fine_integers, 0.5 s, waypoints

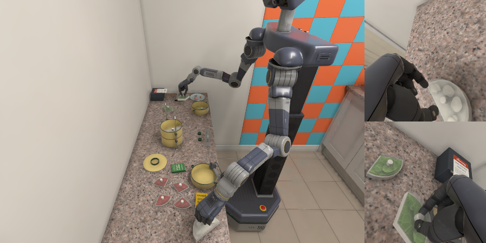R 535 -441 108, 0 0 -100, 98 -17 0, 1, tips 15 35 125, 16 58 126, 6 45 63, -10 42 56, -22 42 51. L 417 600 102, 0 0 -100, -86 -51 0, 19, tips 15 -23 124, 15 -71 125, 6 -43 74, -10 -40 66, -21 -39 60. Base. Camera 474 1012 872, 4 -81 -58, -100 -3 -3
53515,-44132,10790,-24073,-20185,47,118,1540,3516,12455,1646,5761,12583,643,4507,6257,-985,4241,5601,-2196,4170,5078,41664,60039,10154,27265,-15565,-3,1900,1491,-2288,12434,1496,-7074,12514,630,-4302,7449,-985,-4039,6596,-2130,-3899,5961,0,0,0

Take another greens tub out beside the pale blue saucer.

54271,-44728,6578,-24880,-19078,75,0,1735,5163,11875,1849,4155,11965,641,4508,6247,-994,4259,5587,-2167,4171,5069,41673,60028,10144,27257,-15560,6,1912,1431,-2260,12417,1472,-7062,12512,624,-4317,7475,-986,-4038,6605,-2114,-3920,5971,6,6,0
